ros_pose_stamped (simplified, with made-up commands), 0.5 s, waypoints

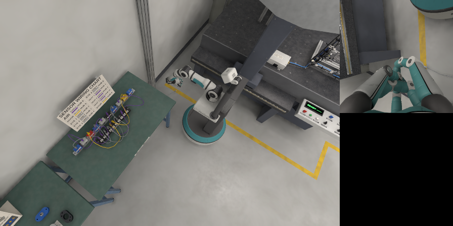R 523 -155 503, -40 -63 -67, 79 14 -60, 18, tips 0 23 109, 7 -4 142, -16 -18 82, -1 3 139, -23 -7 146. Base. Camera -42 1021 2529, 20 -33 -92, -82 -57 3
pose: {position: {x: 0.5225, y: -0.1555, z: 0.5033}, orientation: {x: 0.516, y: 0.754, z: -0.406, w: 0.013}}
gripper: {position: 0.0179}
thumb: {thumb_x: 0.0000, thumb_y: 0.0233, thumb_z: 0.1093}
index: {index_x: 0.0074, index_y: -0.0043, index_z: 0.1419}
middle: {middle_x: -0.0156, middle_y: -0.0182, middle_z: 0.0818}
ring: {ring_x: -0.0010, ring_y: 0.0035, ring_z: 0.1389}
little: {little_x: -0.0228, little_y: -0.0071, little_z: 0.1463}
base: {forward: 0.0000, left: 0.0000, turn_left: 0.000}

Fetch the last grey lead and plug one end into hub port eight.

pose: {position: {x: 0.5224, y: -0.1554, z: 0.5034}, orientation: {x: 0.516, y: 0.754, z: -0.406, w: 0.013}}
gripper: {position: 0.0188}
thumb: {thumb_x: 0.0000, thumb_y: 0.0278, thumb_z: 0.1002}
index: {index_x: 0.0022, index_y: 0.0005, index_z: 0.1380}
middle: {middle_x: -0.0126, middle_y: -0.0167, middle_z: 0.0932}
ring: {ring_x: 0.0025, ring_y: -0.0017, ring_z: 0.1346}
base: {forward: 0.1027, left: -0.0548, turn_left: 0.081}
